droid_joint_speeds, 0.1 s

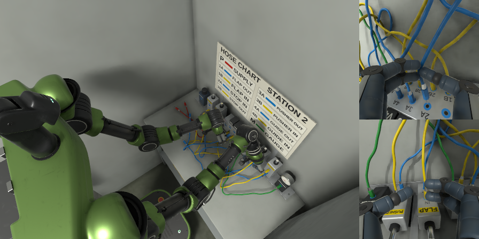R joints -12 31 70 -41 -104 -86, 648 -173 149, 4 0 -100, 0 100 0, 18, tips 0 -18 130, 12 16 131, -12 17 131. L joints -16 25 70 -16 -87 -87, 626 33 88, 2 -44 -90, 28 87 -42, 0, tips 0 9 129, 12 -6 131, -12 -6 132. Torso joints 728. Base. Camera 212 -380 1277, 22 48 -85, 83 -54 -10

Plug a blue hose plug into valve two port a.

[0.00, 0.00, 0.00, 0.00, 0.00, 0.00, 0.86, 0.000, 0.000, 0.000, 0.000, 0.000, 0.000, 0.000, 0.000, 0.000, 0.01, 0.09, -0.14, 0.03, 0.09, -0.18, 1.00, 0.000, 0.000, 0.000, 0.000, 0.000, 0.000, 0.000, 0.000, 0.000, 0.000, 0.000, 0.000, 0.00]
